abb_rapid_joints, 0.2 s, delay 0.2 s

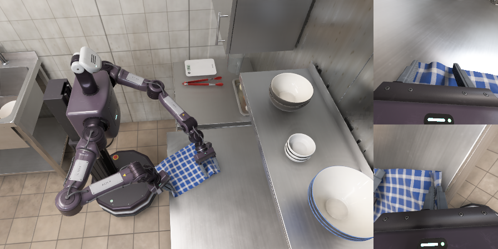R joints 85 105 -95 135 -54 -24 -9, 399 -382 881, 51 -5 -86, -74 -53 -41, 4. L joints 75 -14 -97 40 -19 7 -94, 630 -298 872, 35 -78 -52, -87 -47 12, 75. Torso joints 668. Camera 463 -913 2172, 3 59 -81, 100 -8 -2
T_ROB_R: MoveAbsJ [84.7,104.9,-95.4,135.5,-54.5,-23.6,-8.7], vmax, fine, tool0;
T_ROB_R: g_MoveTo 4.3;
T_ROB_L: MoveAbsJ [75.1,-13.6,-97.4,39.8,-19.2,6.9,-94.0], vmax, fine, tool0;
T_ROB_L: g_MoveTo 74.9;
Set_torso [668.0];

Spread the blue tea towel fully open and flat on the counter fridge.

T_ROB_R: MoveAbsJ [84.7,104.8,-95.2,135.5,-54.8,-23.6,-8.5], vmax, fine, tool0;
T_ROB_R: g_MoveTo 0.0;
T_ROB_L: MoveAbsJ [77.2,-12.7,-96.6,41.7,-21.4,6.5,-92.9], vmax, fine, tool0;
T_ROB_L: g_MoveTo 55.9;
